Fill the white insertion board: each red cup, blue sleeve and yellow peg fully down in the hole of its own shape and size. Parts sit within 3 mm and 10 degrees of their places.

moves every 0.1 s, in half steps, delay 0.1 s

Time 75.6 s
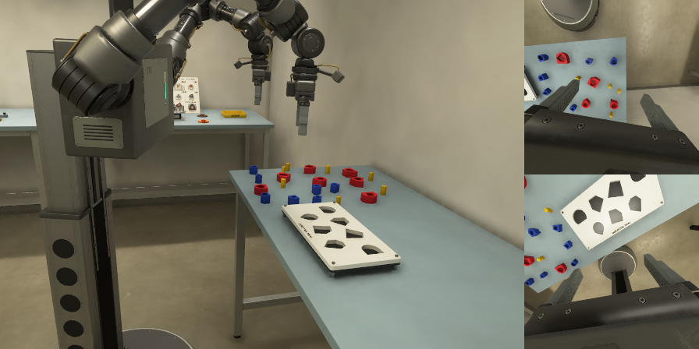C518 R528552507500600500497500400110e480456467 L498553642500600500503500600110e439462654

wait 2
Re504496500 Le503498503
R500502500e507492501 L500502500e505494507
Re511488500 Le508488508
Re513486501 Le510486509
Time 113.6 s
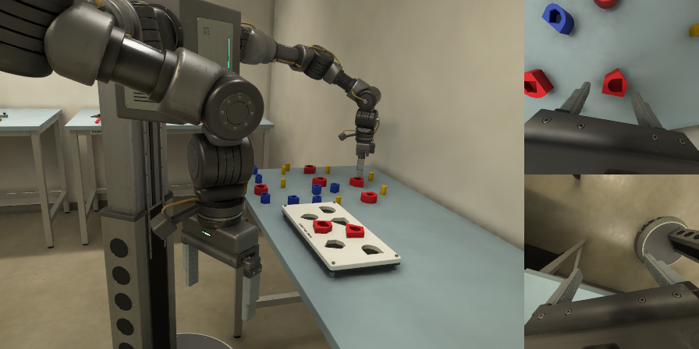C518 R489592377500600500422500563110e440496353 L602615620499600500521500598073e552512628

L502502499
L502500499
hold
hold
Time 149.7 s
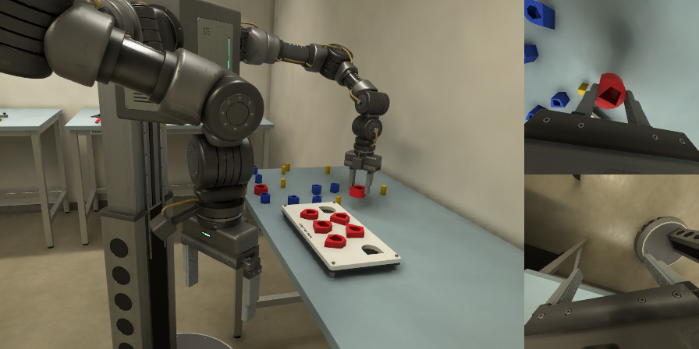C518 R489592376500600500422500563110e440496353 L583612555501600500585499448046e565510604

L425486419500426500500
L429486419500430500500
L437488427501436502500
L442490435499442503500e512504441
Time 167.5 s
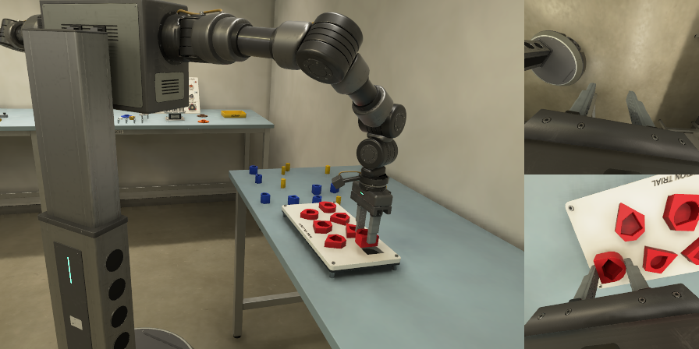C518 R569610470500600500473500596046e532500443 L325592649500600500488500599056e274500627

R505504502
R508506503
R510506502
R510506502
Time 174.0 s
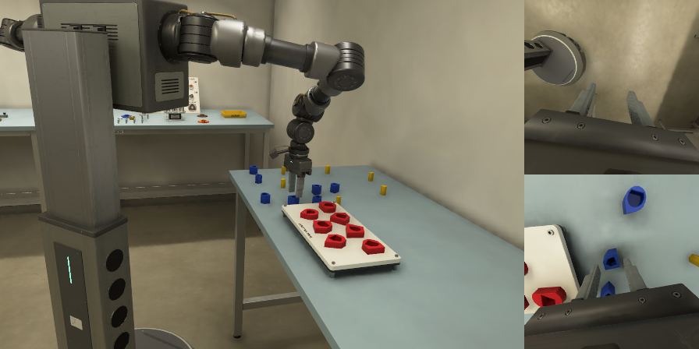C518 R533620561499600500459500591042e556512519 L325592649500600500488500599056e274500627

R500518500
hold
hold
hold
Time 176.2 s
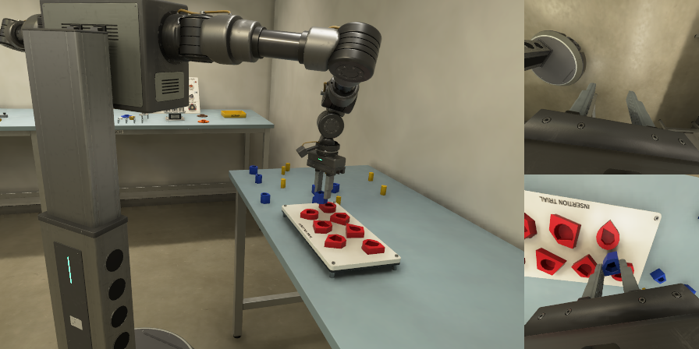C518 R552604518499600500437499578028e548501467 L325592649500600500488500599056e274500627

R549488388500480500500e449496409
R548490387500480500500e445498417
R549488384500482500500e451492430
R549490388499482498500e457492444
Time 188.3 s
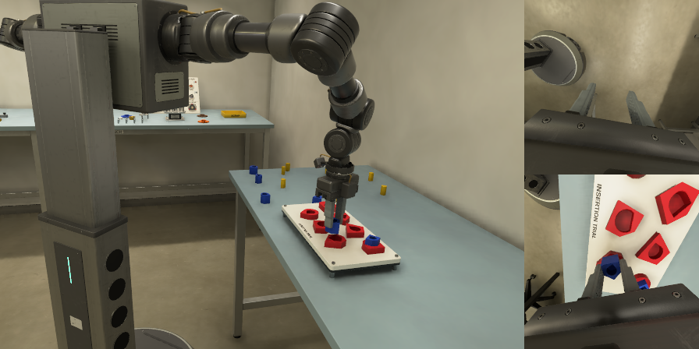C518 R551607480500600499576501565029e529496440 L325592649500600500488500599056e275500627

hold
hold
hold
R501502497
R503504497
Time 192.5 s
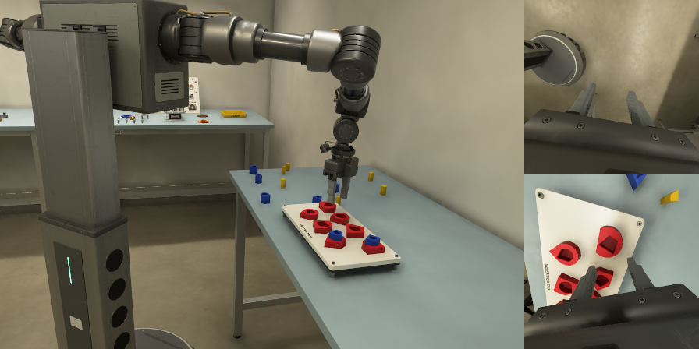C518 R563609533499600500572501569055e555503485 L325592649500600500488500599056e275500627

R524504618e519504618 Le497504499
R522504619501496497500
R521506617
R522506619500496500500
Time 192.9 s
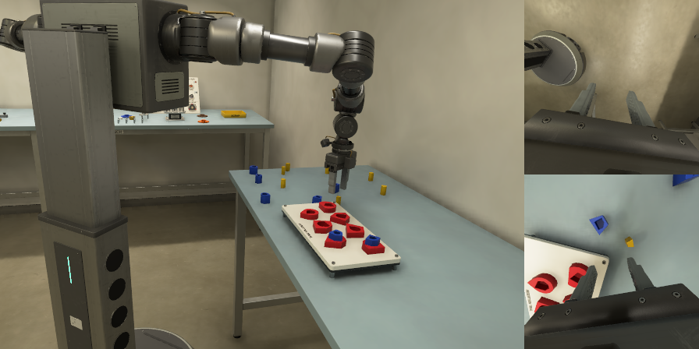C518 R568610558500600500571500571055e557505510 L325592649500600500488500599056e274500627

R522506619
R521506617500496500500
R520506609e470516615
R518508599501496497500e465516608
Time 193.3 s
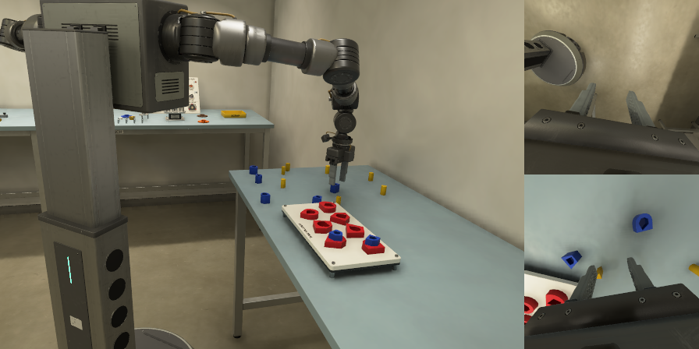C518 R572612582499600500569501572055e553509535 L325592649499600500488500599056e274500627

R516510584e462520594
R513514566e461524582
R509516542
R506514524
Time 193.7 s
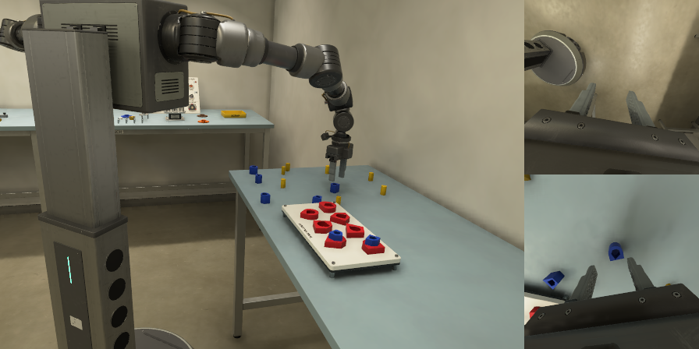C518 R575614597500600500568500573055e545513552 L325592649500600500488500599056e274500627

R503510507500500500500
R503504501
hold
hold
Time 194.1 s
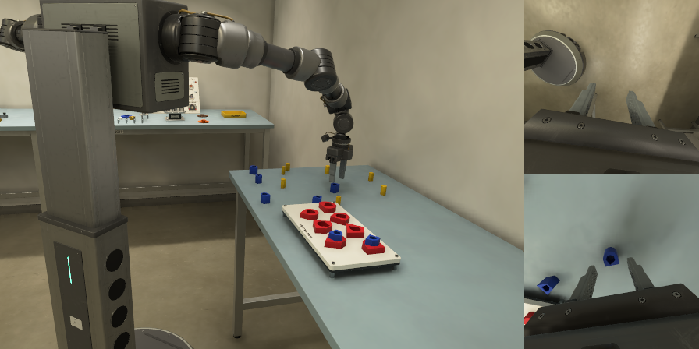C518 R575616598499600500568500573055e543515554 L325592649500600500488500599056e274500627

R499508498500498500488
R501516497
R501528497
R502534499
R502530499
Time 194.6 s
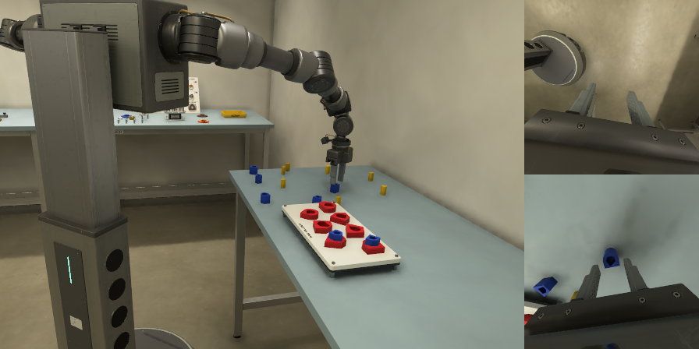C518 R575619597499600500567501574043e542517555 L325592649500600500488500599056e274500627

R500518500
R501508502
hold
hold
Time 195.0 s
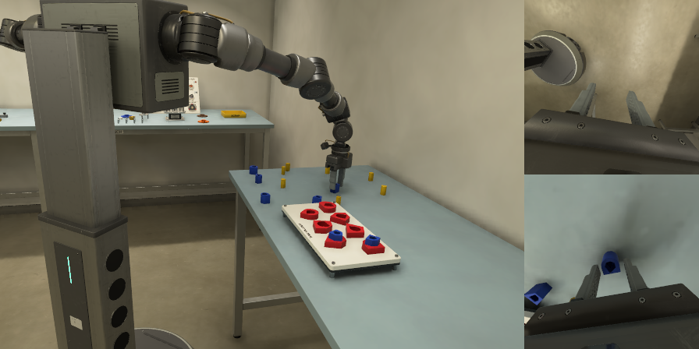C518 R576624598499600500567500574043e540522557 L325592649500600500488500599056e274500627

R499500498500500500482
hold
hold
hold
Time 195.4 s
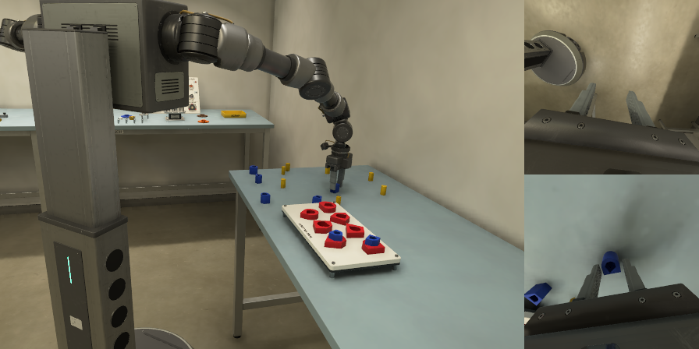C518 R575624597499600500567501574029e540522557 L325592649500600500488500599056e274500627

hold
hold
R500484500
R500468494
R497452471500496500500
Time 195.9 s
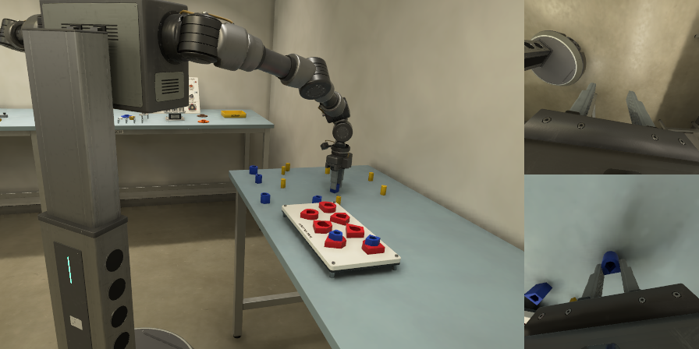C518 R575622597500600500567500574028e542519555 L325592649500600500488500599056e274500627

R491448443500492500500
R487452417500490500500
R483466397501486502500
R481476387501484502500
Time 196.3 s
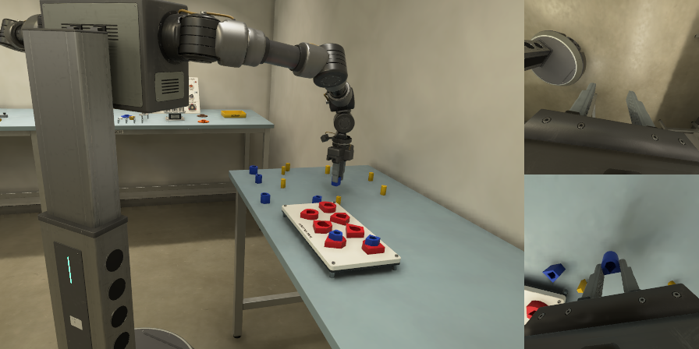C518 R573612584501600500563500578028e553508534 L325592649500600500488500599056e274500627

R480484385499484503500e525468383
R480486385498484501500
R480486385498484501500
R482486384500484500500
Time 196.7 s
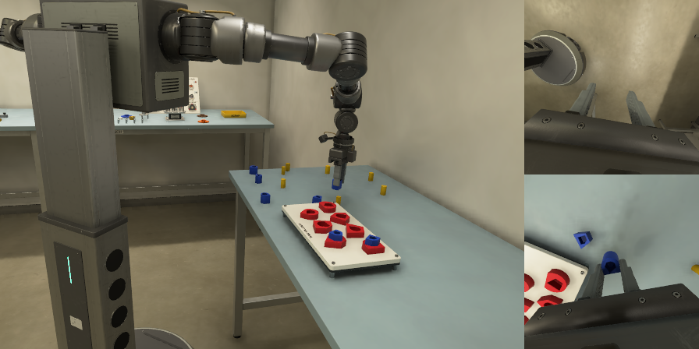C518 R570608560500600500553500585028e557503509 L325592649500600500488500599056e275500627

R482484386501484502500
R482486384501486502500
R481486387498486501500
R482488395498486501500
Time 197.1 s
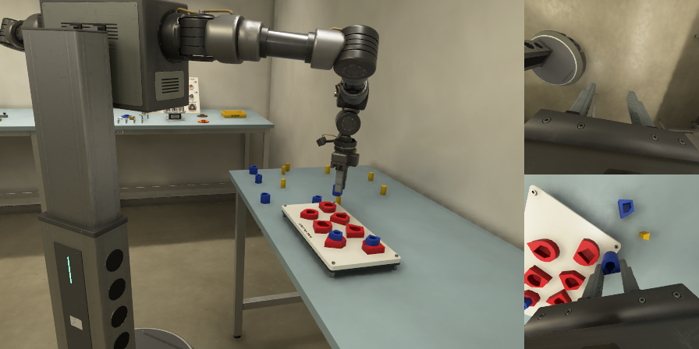C518 R566606539500600500545500589028e556501490 L325592649500600500488500599056e275500627

R484492405498486501500
R486502419500488500500
R488510436500492500500e473506442
R494514459500496500500e484508468
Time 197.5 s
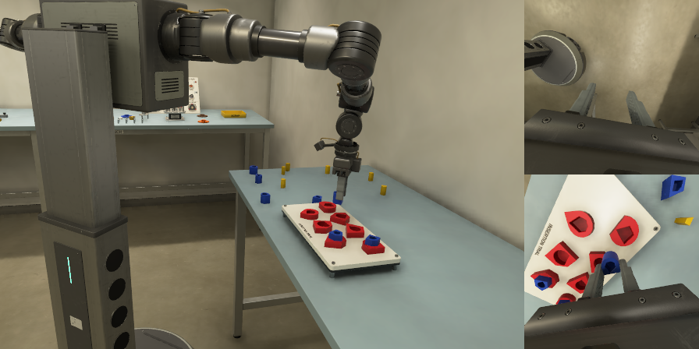C518 R563604518500600500535500594028e549501468 L325592649500600500488500599056e274500627

R498516479500498500500
R500510494
R499506498
hold
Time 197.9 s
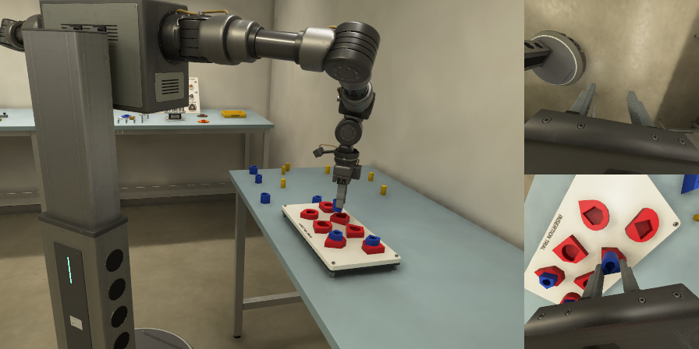C518 R562607514500600500534500594028e548502466 L325592649500600500488500599056e274500627

R500500500
hold
hold
hold
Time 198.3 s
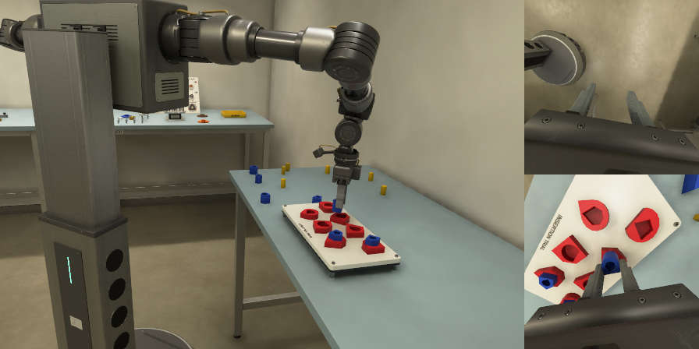C518 R562607513500600500534500594028e548502466 L325592649500600500488500599056e274500627

R502500499
R504502498
R506504498
R507506497500498500500
R507506497
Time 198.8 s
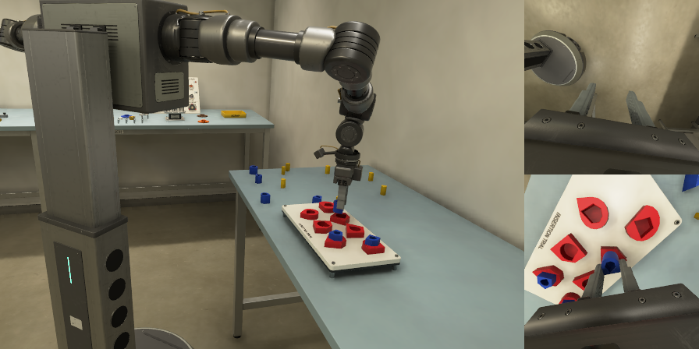C518 R563608513500600500533500594028e548502467 L325592649500600500488500599056e274500627

R507506497
R507506497
R507506497
R506506500
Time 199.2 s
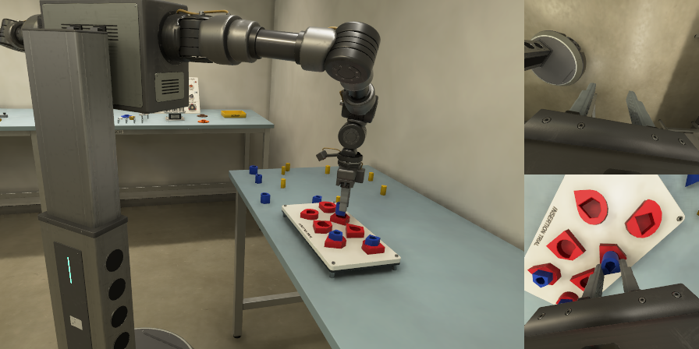C518 R565609512500600500533500594028e548502467 L325592649500600500488500599056e274500627

R504508500
R502510499
R501510497
R500510500
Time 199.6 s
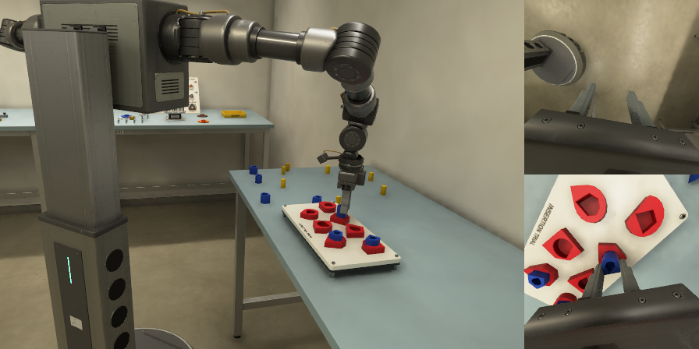C518 R565611512500600500533500594028e549502469 L325592649500600500488500599056e274500627

R500510500
R500510500
R500510500
R500510500
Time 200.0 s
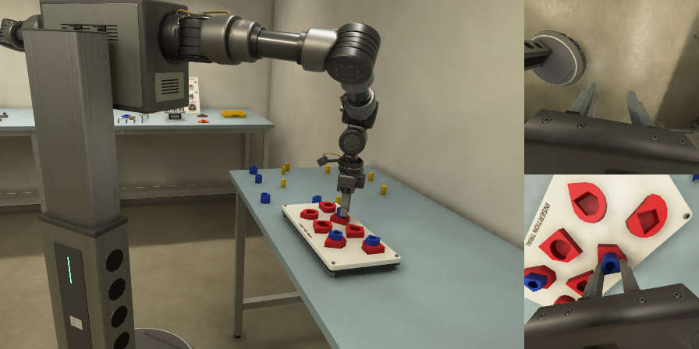C518 R565614512500600500533500594028e550502470 L325592649500600500488500599056e274500627

R500508500
R500504500
hold
hold
R500502500500500500510
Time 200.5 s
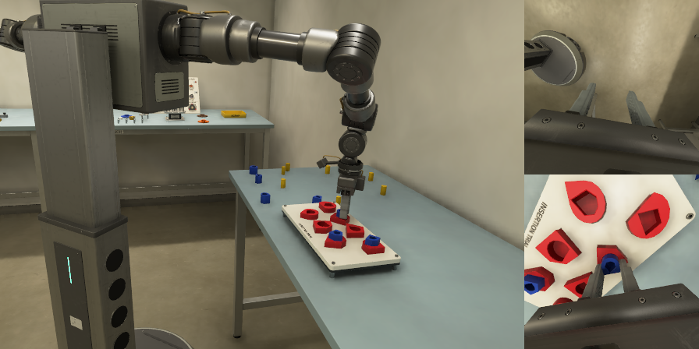C518 R565615513500600500533500594028e550502471 L325592649500600500488500599056e274500627

hold
hold
hold
R499490498
R499478498
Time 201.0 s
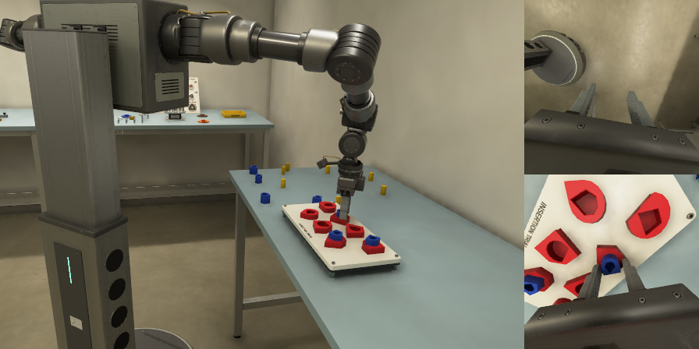C518 R565615512500600500533500594038e550502470 L325592649500600500488500599056e274500627

R497468508
R490464522
R476470547500500500517
R460484575
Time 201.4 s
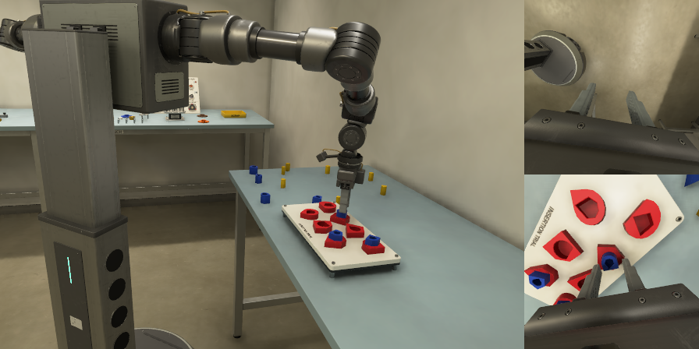C518 R564608515500600500533500594038e549502470 L325592649500600500488500599056e274500627

R450494599
R445500608
R444504608
R443506606
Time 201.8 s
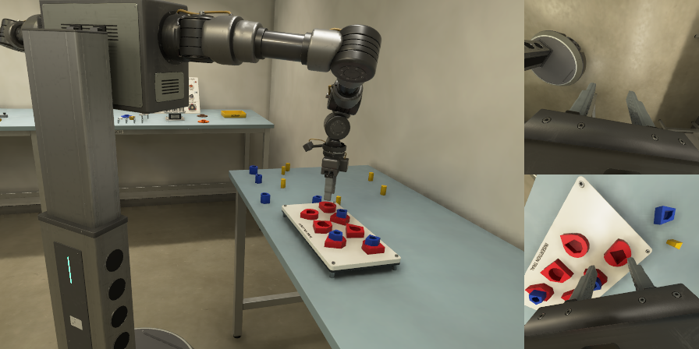C518 R553607535500600500533500594055e555503488 L325592649499600500488500599056e274500627

R444504608e515504619
R444504608
R446504609
R444506608
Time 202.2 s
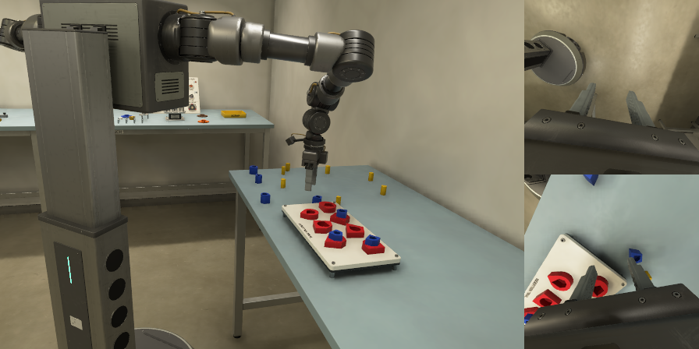C518 R542608558500600500533500594055e557505513 L325592649500600500488500599056e274500627

R444504608
R443504606
R443504606e468506615
R443504606
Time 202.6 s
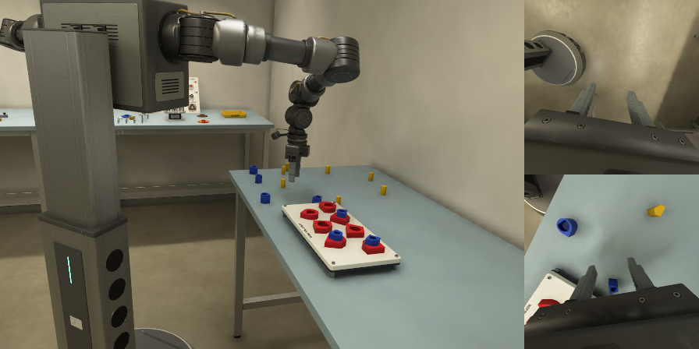C518 R530609580500600500533500594055e552507538 L325592649499600500488500599056e274500627

R444504610
R445506606
R445504606
R445504606
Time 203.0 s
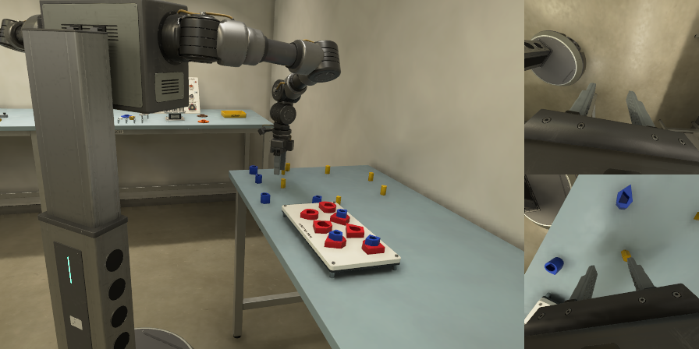C518 R518610603500600500533501594055e541510560 L325592649500600500488500599056e274500627

R445504608
R445504606e416508594
R446506603
R449506595
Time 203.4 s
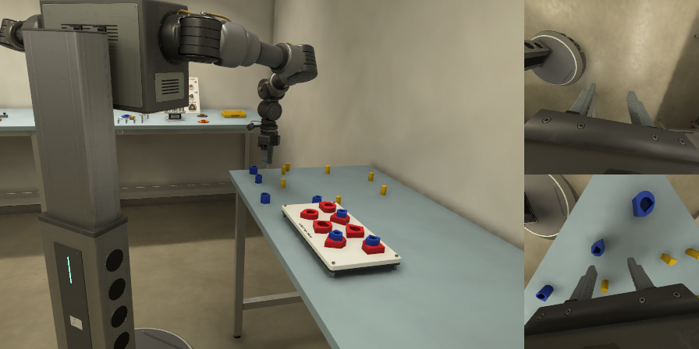C518 R508611622500600499533501594055e529512574 L325592649499600500488500599056e274500627

R456510581
R468510568
R477514549
R486516528
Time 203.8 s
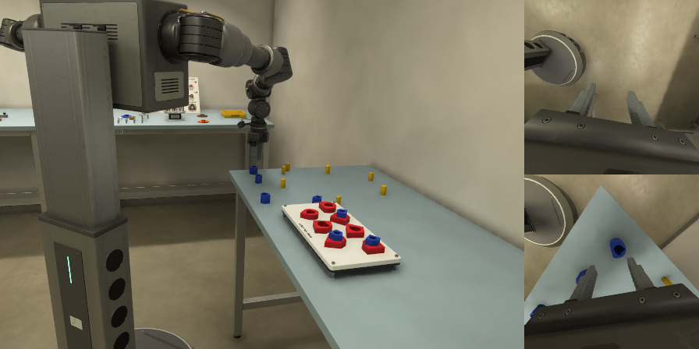C518 R498613641500600499533501594055e507516590 L325592649500600500488500599056e275500627

R494512511
R500506504
hold
hold
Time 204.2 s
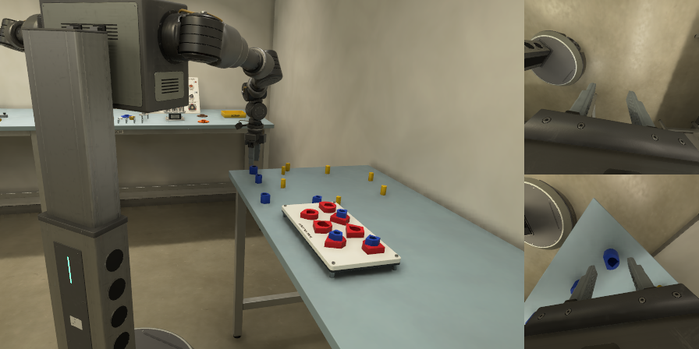C518 R496616644500600500533500594055e504517591 L325592649500600500488500599056e275500627

hold
R500508500500498500488
R503516501
R502528499500496500500
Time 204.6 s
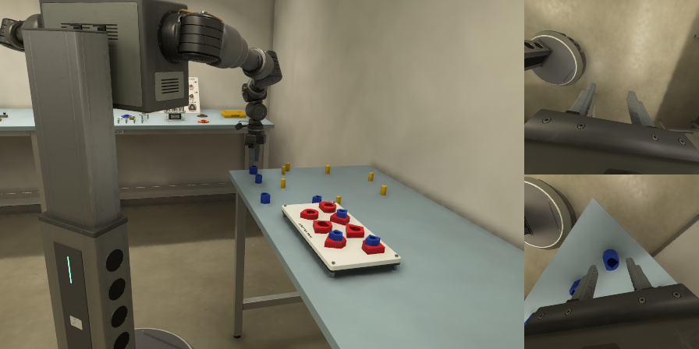C518 R496617644500600500532500595045e503518591 L325592649500600500488500599056e274500627

R503534501
R500530500
R500518500
R500508500
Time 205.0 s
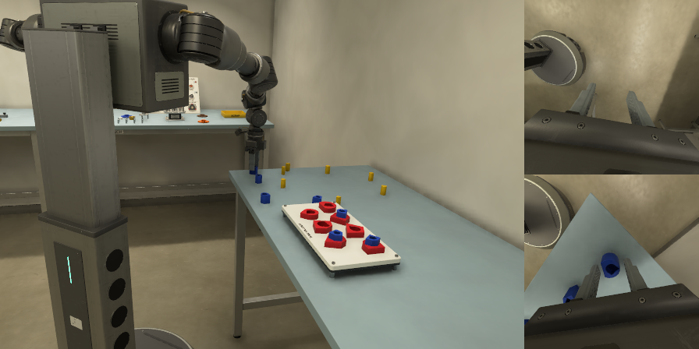C518 R496623644500600500531500595043e500523591 L325592649500600500488500599056e274500627

hold
hold
R502500499500500500482
hold
hold
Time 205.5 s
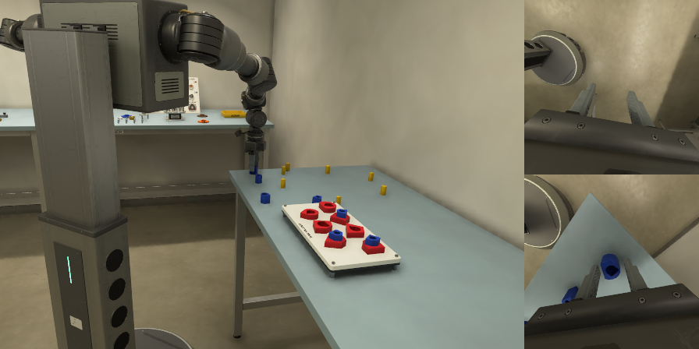C518 R496623644500600500531500595043e499523591 L325592649500600500488500599056e274500627

hold
hold
hold
R501482497500498500496
R503466492500496500500
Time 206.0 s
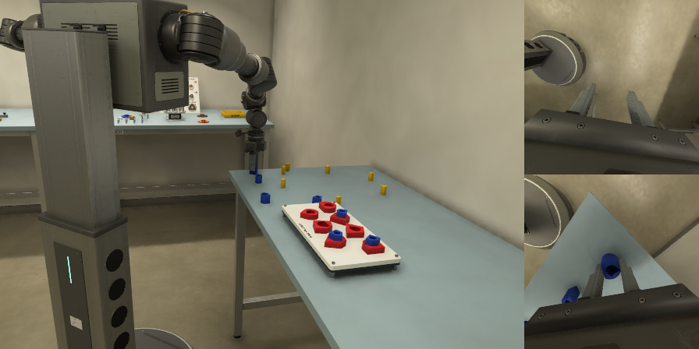C518 R497623644500600500531500595029e499523591 L325592649500600500488500599056e274500627

R511450469500488500500
R520450439500476500500
R532460411500462500500e605448445
R540476388498452501500
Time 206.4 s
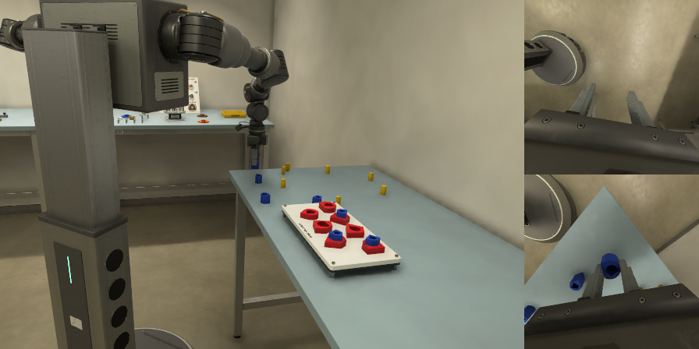C518 R499615638501600500522500598028e512515587 L325593649500600500488500599056e274500627

R540488379499450503500
R540492379499448503500
R542494378498448501500
R542494378497448499500
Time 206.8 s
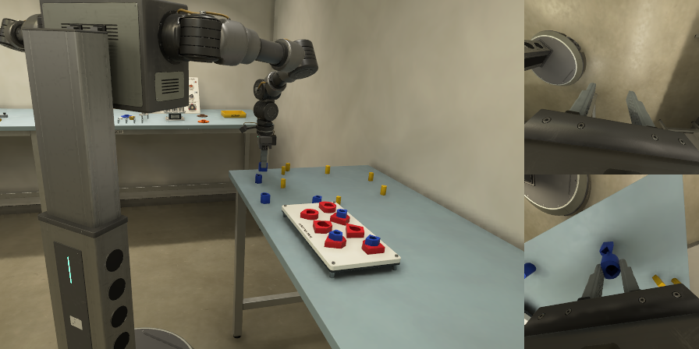C518 R507611615500600501487499599029e533508571 L325592649500600500488500599056e274500627

R540492379498448501500e561472413
R540492379498448501500
R540492379500448500500e556492390
R542494378500448500500e550508377
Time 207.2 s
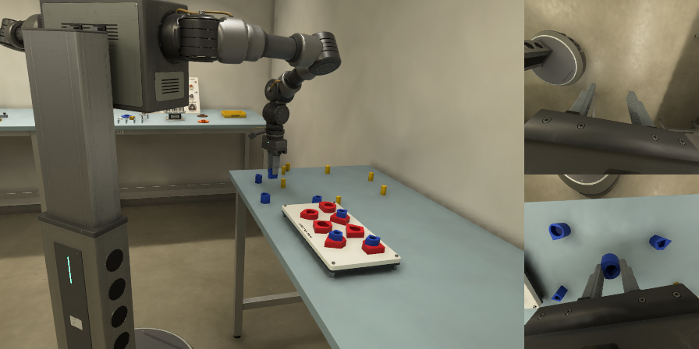C518 R517609586500600500447500585029e549503546 L325592649500600500488500599056e274500627

R542494378498450501500e543506371
R541492381498450501500e533504367
R541492381500448500500e522502361
R540492379500448500500
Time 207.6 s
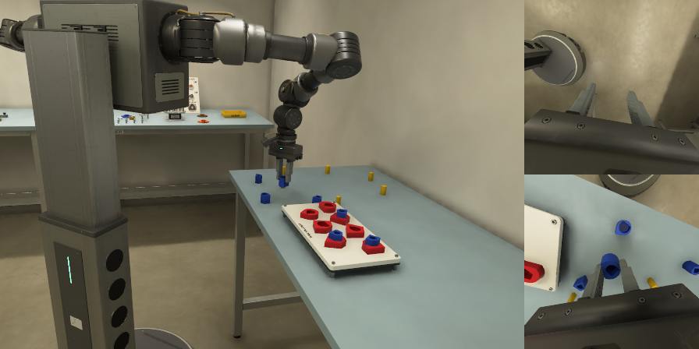C518 R526608561500600500420500560029e557504517 L325592649500600500488500599056e274500627

R541492381500448500500
R541492381500448500500
R542494378500448500500
R541494381499448498500
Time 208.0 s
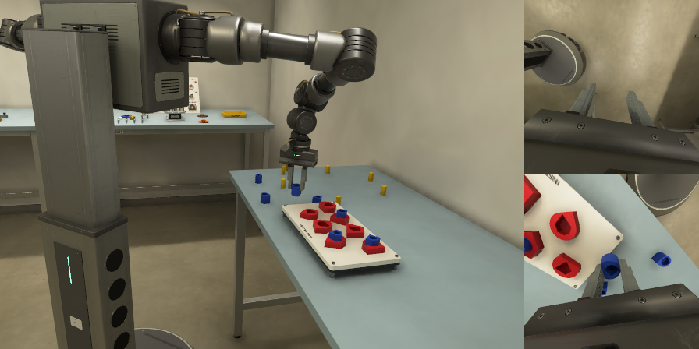C518 R534606536500600501403500526029e555502486 L325592649500600500488500599056e274500627

R539492382497448499500
R538492384498450501500
R537494391500452500500
R534496401500458500500
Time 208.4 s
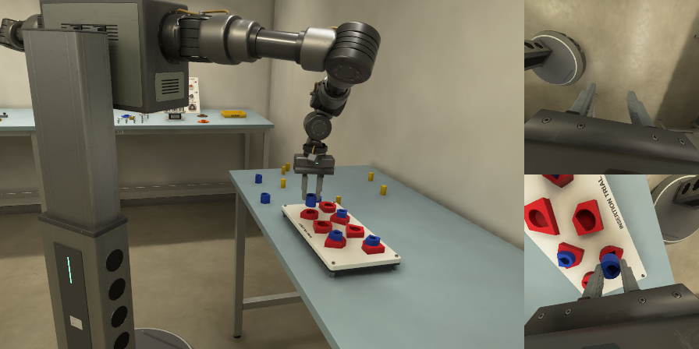C518 R543605512500600500401500490029e543501458 L325592649500600500488500599056e274500627

R529502419499464498500
R522506439499472498500
R514512461500482500500
R509512479500490500500
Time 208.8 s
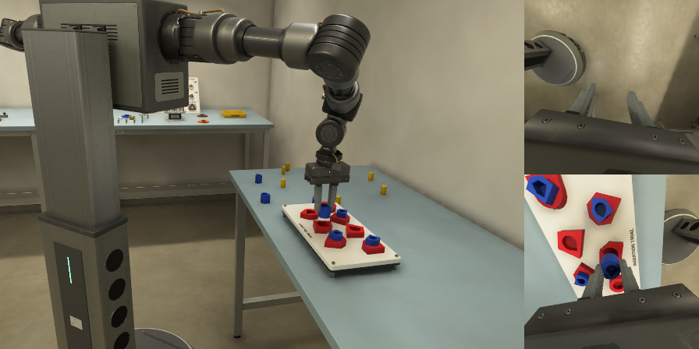C518 R548605496500600500406500467029e536500448 L325592649500600500488500599056e274500627

R503510492
hold
hold
hold
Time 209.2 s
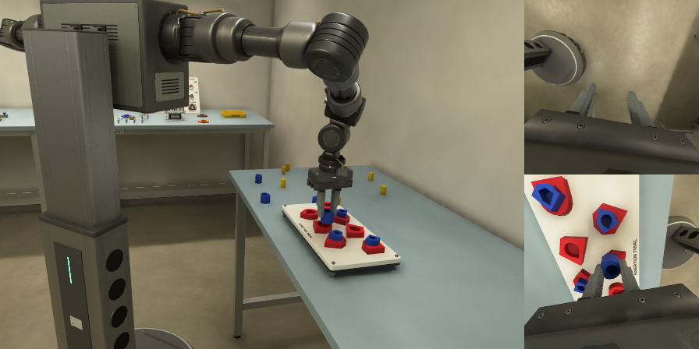C518 R549607494500600500407500464029e536500448 L325592649500600500488500599056e274500627

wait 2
R499502503
R496504506
R497506508
R497506508
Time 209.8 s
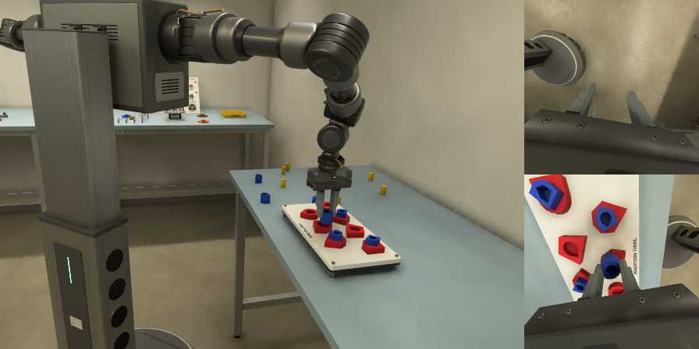C518 R548608495500600500407500464029e537500449 L325592649500600500488500599056e274500627

R497506508
R497506508
R497506508
R499508507
